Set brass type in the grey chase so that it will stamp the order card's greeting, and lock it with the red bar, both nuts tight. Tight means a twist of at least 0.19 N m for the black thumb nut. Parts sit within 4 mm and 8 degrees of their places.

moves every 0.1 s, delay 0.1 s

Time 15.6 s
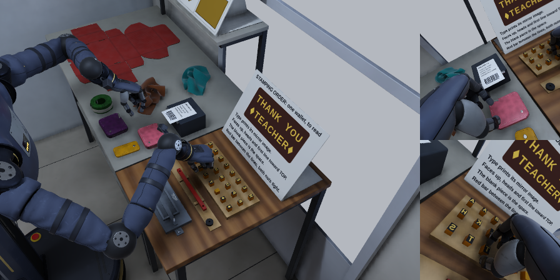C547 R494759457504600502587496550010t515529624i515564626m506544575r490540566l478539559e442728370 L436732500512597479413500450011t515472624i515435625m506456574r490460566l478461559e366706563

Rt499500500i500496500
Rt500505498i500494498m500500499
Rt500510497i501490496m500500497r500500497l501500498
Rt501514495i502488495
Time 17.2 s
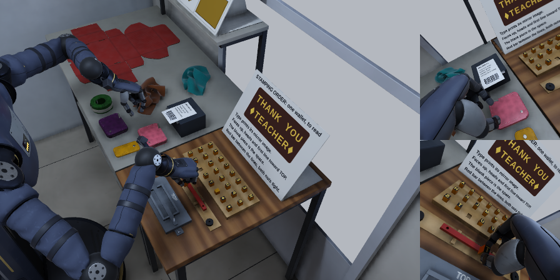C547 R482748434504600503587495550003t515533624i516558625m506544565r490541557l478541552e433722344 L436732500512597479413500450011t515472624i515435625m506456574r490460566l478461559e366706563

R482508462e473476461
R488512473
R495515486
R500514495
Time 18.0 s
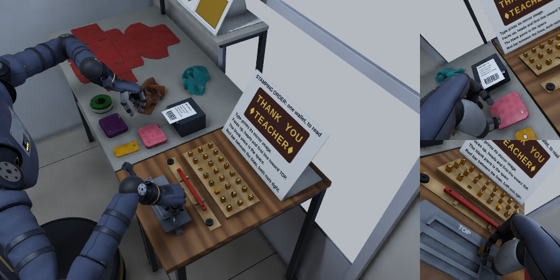C547 R473755414504600502587496550003t515533624i516558625m506544563r490542556l478542551e420713325 L436732500512597479413500450011t515472624i515435625m506456574r490460566l478461559e366706563

R500501500500501501500
R500503500500502501500
R501504499500502501500
R501504499
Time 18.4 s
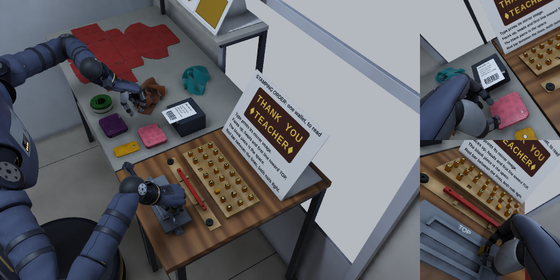C547 R473756414503600502587496549003t515533624i516558625m506544563r490542556l478542551e420714326 L436732500512597479413500450011t515472624i515435625m506456574r490460566l478461559e366706563

R501503500
R501504500
R500504500
hold
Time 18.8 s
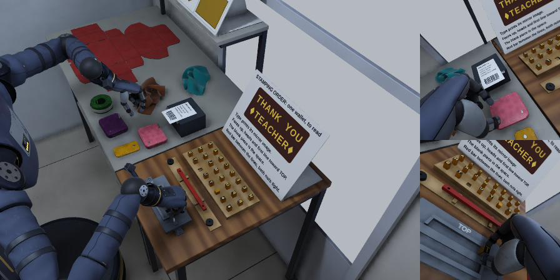C547 R474757414502600502588497548003t515533624i516558625m506544563r490542556l478542551e420714326 L436732500512597479413500450011t515472624i515435625m506456574r490460566l478461559e366706563

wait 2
Rt501507498i501494498r500501500
R500500500t500501500i500499500r500500499
Rt500499500i500501500r500499500
R500499500t500497500i500502500r500499500
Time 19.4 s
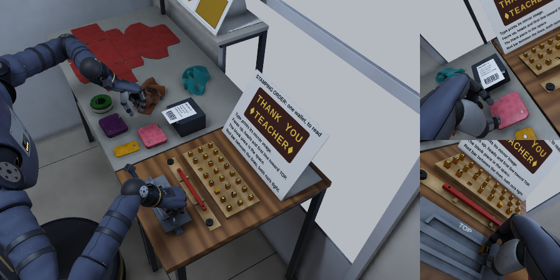C547 R474758414502600502588497548004t515533624i516559626m506544563r490542556l478542551e420714326 L436732500512597479413500450011t515472624i515435625m506456574r490460566l478461559e366706563

R500497500t500497500i499503500
R501493500r500501500
R505486501i499503500m500500502r500500501l500499501
R513481503m500499505r500501504
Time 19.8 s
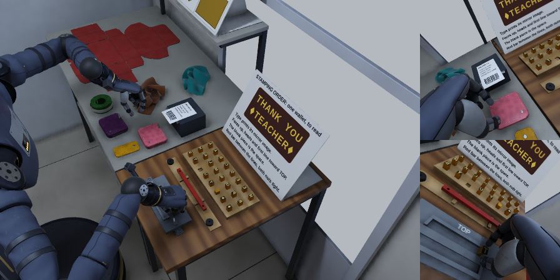C547 R474756414502600502588497548009t515530624i515562626m506544563r490541556l478542551e420714326 L436732500512597479413500450011t515472624i515435625m506456574r490460566l478461559e366706563

R529485506i500502500m500499504r500499505l501498505
R544493509m500499507l501499503
R551498511500499500500r500499506l501498504
R553500512m500500505l501499503
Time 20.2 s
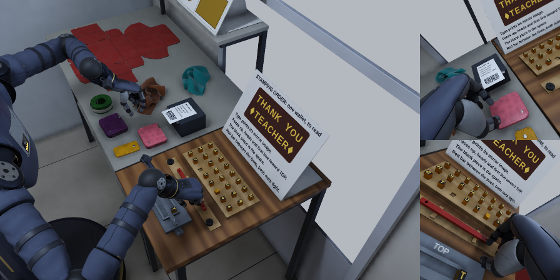C547 R489751417502600502588497548009t515529624i515565626m507543570r490541561l479540555e426717333 L436732500512597479413500450011t515472624i515435625m506456574r490460566l478461559e366706563

R553500512500499499500r500500504
R553500511m500500502r500500502l500500502
R554500511500500498500m500501502
R554500511l500500501e522494539
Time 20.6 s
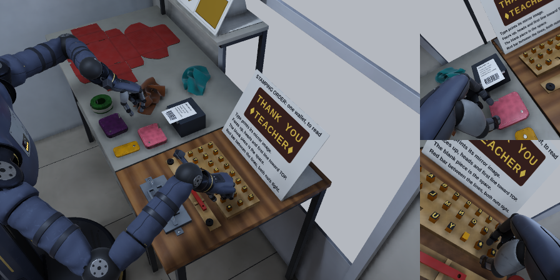C547 R513751422502600502587497549009t515529624i515565626m507543573r490540566l479539558e437720348 L436732500512597479413500450011t515472624i515435625m506456574r490460566l478461559e366706563

R550502510l500501501
R544504509500499498500
R531509506
R518511503
